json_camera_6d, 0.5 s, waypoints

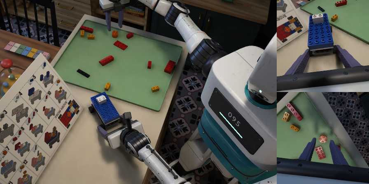R -114 -317 1510, -6 58 81, 90 -32 30, 48. L -107 128 1248, -43 -17 89, 86 -39 34, 89. Base. Camera 1110, 5 -58 -81
{"right": {"position": [-0.114, -0.317, 1.510], "rotation": [-0.434, -0.746, 0.505, 0.899, -0.321, 0.297], "gripper": 0.048}, "left": {"position": [-0.107, 0.128, 1.248], "rotation": [-0.286, -0.907, -0.310, 0.858, -0.386, 0.338], "gripper": 0.089}, "base": [0.000, 0.000, 0.000]}

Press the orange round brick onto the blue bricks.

{"right": {"position": [-0.113, -0.314, 1.514], "rotation": [-0.264, -0.792, 0.550, 0.963, -0.182, 0.200], "gripper": 0.048}, "left": {"position": [-0.107, 0.127, 1.248], "rotation": [-0.288, -0.906, -0.309, 0.856, -0.388, 0.341], "gripper": 0.080}, "base": [-0.001, 0.000, 0.000]}
